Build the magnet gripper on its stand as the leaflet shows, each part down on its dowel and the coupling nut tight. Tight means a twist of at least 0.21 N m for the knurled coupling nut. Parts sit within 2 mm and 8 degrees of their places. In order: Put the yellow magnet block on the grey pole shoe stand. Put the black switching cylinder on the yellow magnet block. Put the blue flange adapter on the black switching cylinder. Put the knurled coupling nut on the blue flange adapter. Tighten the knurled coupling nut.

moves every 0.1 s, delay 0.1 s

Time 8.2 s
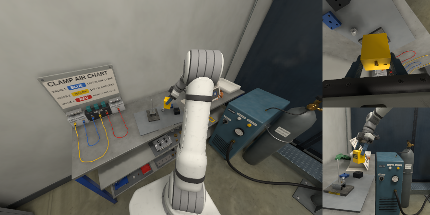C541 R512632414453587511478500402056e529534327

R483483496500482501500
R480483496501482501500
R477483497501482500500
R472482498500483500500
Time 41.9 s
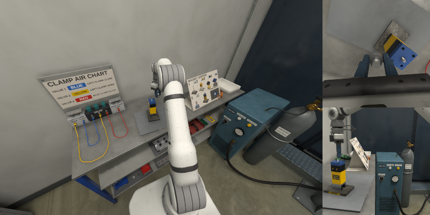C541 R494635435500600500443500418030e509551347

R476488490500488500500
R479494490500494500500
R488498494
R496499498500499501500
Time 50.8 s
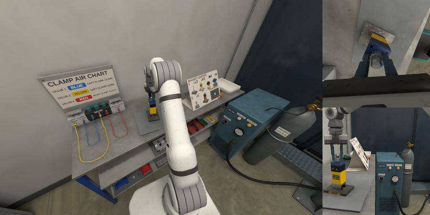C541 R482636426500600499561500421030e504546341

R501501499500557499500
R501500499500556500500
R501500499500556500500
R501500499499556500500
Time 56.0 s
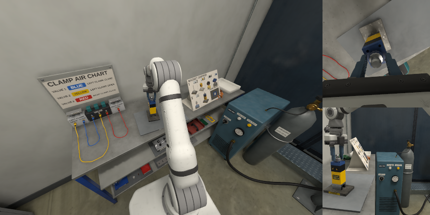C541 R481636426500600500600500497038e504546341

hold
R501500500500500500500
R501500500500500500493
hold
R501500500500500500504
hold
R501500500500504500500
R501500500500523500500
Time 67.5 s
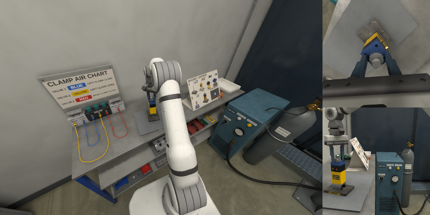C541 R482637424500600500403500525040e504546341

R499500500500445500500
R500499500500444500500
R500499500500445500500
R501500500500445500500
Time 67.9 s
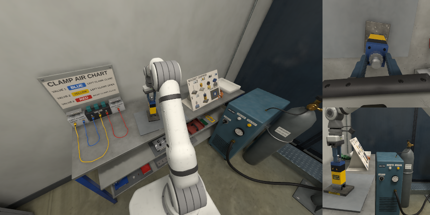C541 R483637424500600500416500446040e504546341

R501500500500445500500
R501500500500445500500
R501500500500445500500
R500500500500445500500
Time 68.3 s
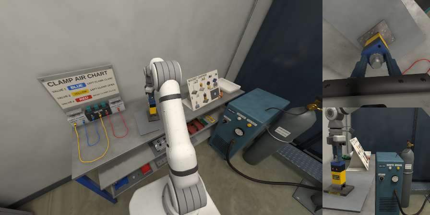C541 R483637425500600500482500402040e504546341

R500500500500445500500
R500499500500445500500
R500499499500445500500
R500500499500445500500
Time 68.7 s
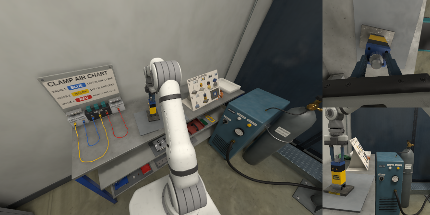C541 R482637426500600500560499420040e504546341

R500500499500445500500
R500500500500448500485
R500499500500466501500
R500499500500485501500
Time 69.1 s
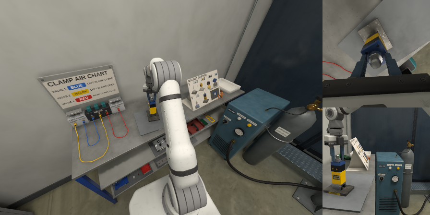C541 R482637426501600500599499488040e504546341

R501499500500496500500
hold
hold
R501500500500500500492
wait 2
R501500500500523500500
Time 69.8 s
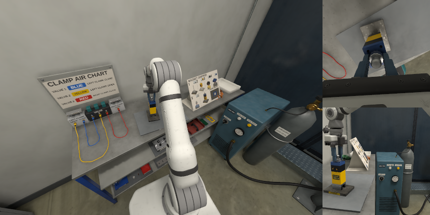C541 R481637426500600500600500502030e504546341

R501500500500546500504
R501500500500555500500
R500500500500556500500
R500500500500556500500
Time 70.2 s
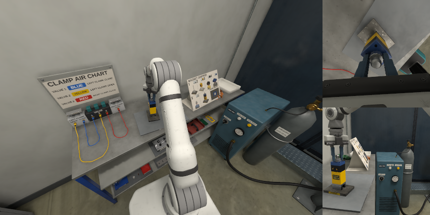C541 R482637426500600500587500451030e504546341

R500500500500556500500
R501500499499556500500
R501500499499555500500
R501500499499555500500
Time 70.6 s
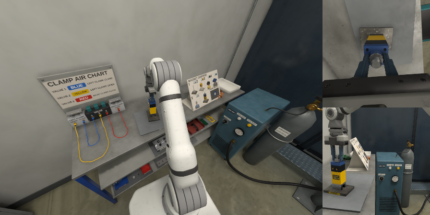C541 R483637426500600500522500402031e504546340

R501500499500556499500
R501500499499556499500
R501500499499555500500
R500501500500555500500
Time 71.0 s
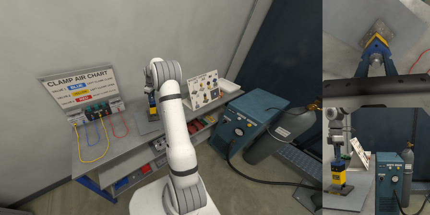C541 R483637425500600500443500418031e504546340

R500501500500556500500
R500501500500556500500
R500500500500555500500
R500500500500555500500
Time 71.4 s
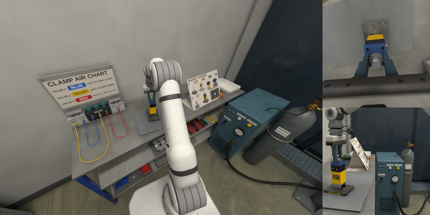C541 R482637424500600500401500487030e504546341

R500500500500556500500
R500500500500556500500
R500500499500555500500
R500500499500555500500
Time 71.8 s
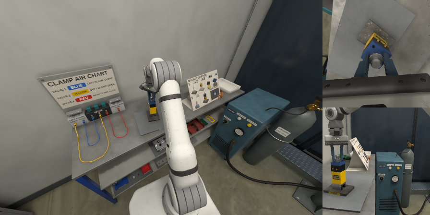C541 R482637424500600500423500564030e504546341

R501500499500556500500
R500500499500556500500
R500500499500555500500
R500500499500555500500
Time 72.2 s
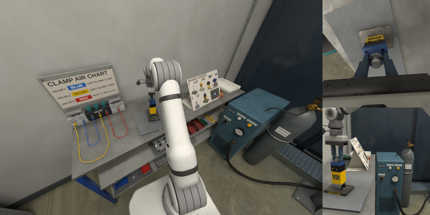C541 R481637424500600500495500600030e504546340

R500500499500556500500
R500500499500556500500
R500500499500548500514
R500501499500510500510
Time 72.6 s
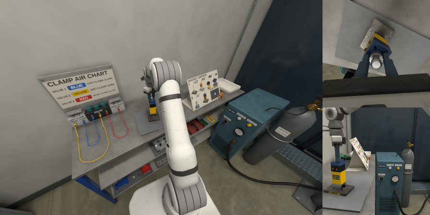C541 R481637425500600500570500571030e504546340

R501501500500469500500
R500500500500449500500
R500499500500445500500
R500499500500445500500
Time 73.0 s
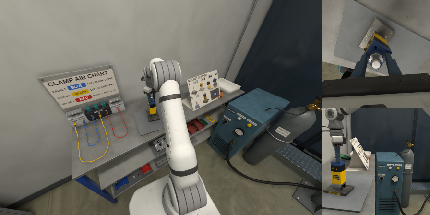C541 R481638425500600500552500586040e504546341

R501499500500445500500
R501499499500445500500
R501499499500445500500
R500500499500445500500
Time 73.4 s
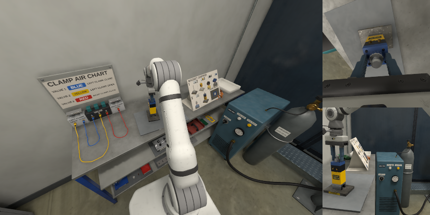C541 R481638424500600500472500596040e504546340

R500500500499445500500
R499500501499446500500
R500500501500446500500
R500499500500445500500
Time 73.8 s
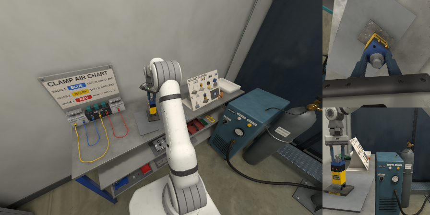C541 R482638424500600500411500546040e504546341

R500499500500445500500
R500500500500445500500
R501500500500445500500
R501499500500446500500
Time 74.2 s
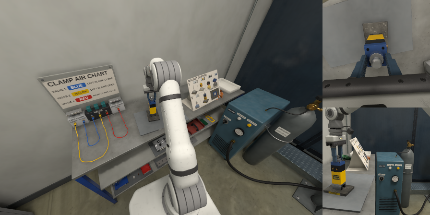C541 R483638424500600500406500466040e504546341

R500500500500446500500
R500500500500445500500
R500500500500445500500
R500500500500445500500
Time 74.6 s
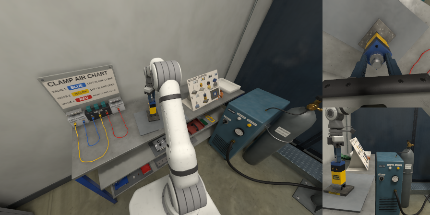C541 R483638425500600500460500408040e504546341

R499500500500449500485
R499500500500466500500
R500500499500485500500
hold
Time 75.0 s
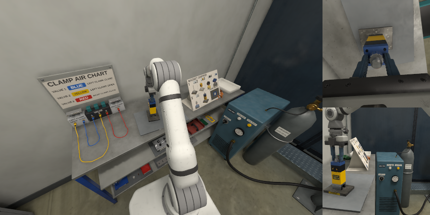C541 R483638426500600499528499404031e504546341

hold
R501500500500500500492
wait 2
R501500500500520500500
R501500500500540500500
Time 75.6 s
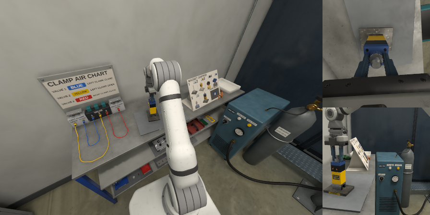C541 R483638426500600500528499404030e504546341

R501500500500548500500
R501500500500548500504
R501500499500549500500
R501500499500549500500
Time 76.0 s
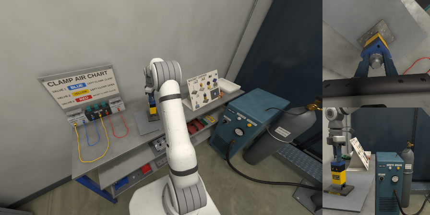C541 R483638425500600499460499408030e504546341

R501500500500549500500
R501500500500549500500
R501500500500549500500
R501500500500548500500
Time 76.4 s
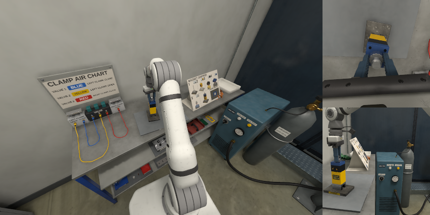C541 R483638424500600500409499458031e504546341

R501499500500548500500
R501499500500549500500
R501499500500549500500
R501499500500548500500
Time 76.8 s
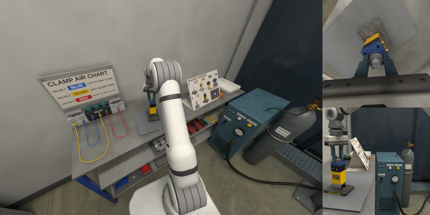C541 R482638424499600500404499528031e504546341

R501499500500543500500
R501499500500537500500
R501499500500534500500
R501499500500534500500
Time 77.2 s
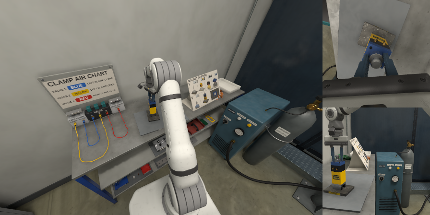C541 R482638424500600500437499578031e504546341

R501499500500534500500
R501499500500534500500
R501499500500534500500
R500499500500533500500
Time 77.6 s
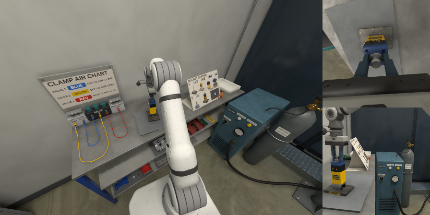C541 R481638424500600500482500598031e504546341

R500500500500525500500
R500500500500516500500
R500500500500512500500
R500500500500498500500
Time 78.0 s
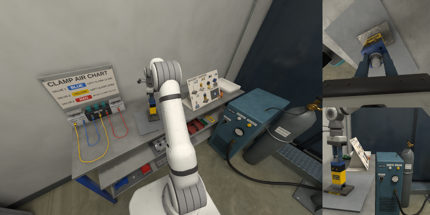C541 R481638424500600500514500599030e504546341

hold
hold
hold
hold
R500500500500505500500
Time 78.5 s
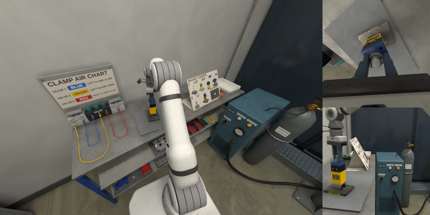C541 R481638424500600500512500599030e504546341

R500500500500510500500
R500500500500508500500
R500500500500504500500
hold
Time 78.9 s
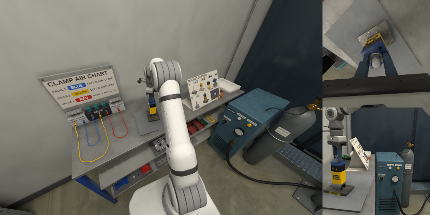C541 R481638425500600500520500598030e504546341

hold
R501500500500501500515
R501500500500501500512
hold
hold
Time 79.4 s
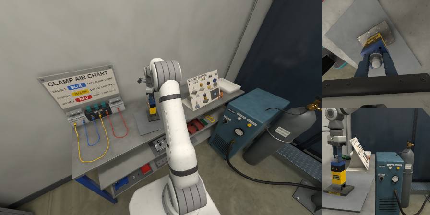C541 R481638425500600500520500598034e504546341

hold
hold
R499494500500500500528
R499485499
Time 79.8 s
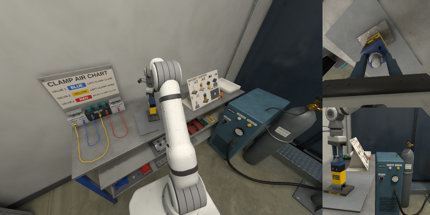C541 R481638424500600500521500598042e504546341

R499473497501500500500
R501462493502500501500
R503459490506500502500
R504465489511500503500
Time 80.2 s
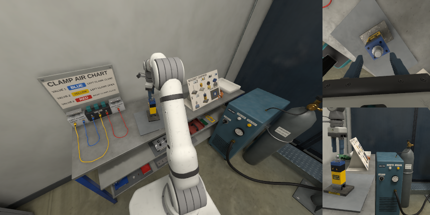C541 R481625423499600503521497598064e505542336

R504474489515500504500
R504482489517500504500
R503486489517500504500
R502487489516500504500
